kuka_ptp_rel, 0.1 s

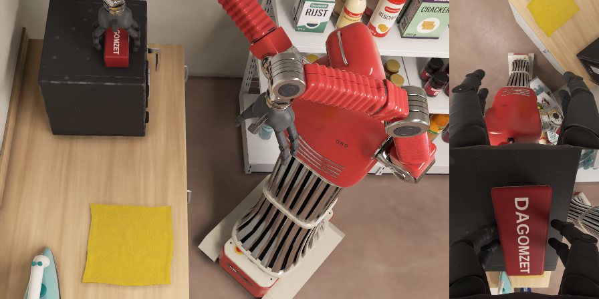R joints 13 117 -5 82 -64 100 35, 343 -641 1229, 0 0 -100, -71 70 0, 90, tips 18 -53 147, 18 53 147, -18 52 147, -18 -53 147. L joints 161 -10 -131 52 -10 106 -44, 395 -54 1431, 0 0 -100, 0 -100 0, 126, tips 18 74 147, 18 -74 147, -18 -74 147, -18 74 147. Torso joints 467. Camera 1056 229 2513, -45 -26 -86, -66 74 12

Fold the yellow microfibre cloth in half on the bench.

R: PTP_REL {A1 -0.85, A2 0.81, A3 1.04, A4 -1.07, A5 0.68, A6 0.70, A7 -0.49}
R: GRIP(90.5)
L: PTP_REL {A1 0.02, A2 0.06, A3 0.00, A4 0.08, A5 -0.01, A6 -0.03, A7 -0.01}
